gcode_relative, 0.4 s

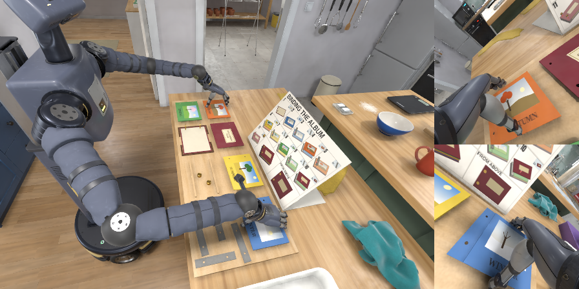R 650 -466 16, 1 0 -100, 100 0 1, 96, tips 16 -25 116, 21 117 117, 4 118 118, -13 116 117, -28 110 98. L 636 224 49, 1 0 -100, -100 -1 -1, 96, tips 15 12 123, 21 -106 124, 4 -106 125, -13 -107 122, -28 -104 102. Base. Camera 369 -740 725, 21 68 -71, 97 -22 7

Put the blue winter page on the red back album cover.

T1 G91 G1 X-4.7 Y12.6 Z38.6
T1 M100 (thumb) -0.5 -1.1 -0.6
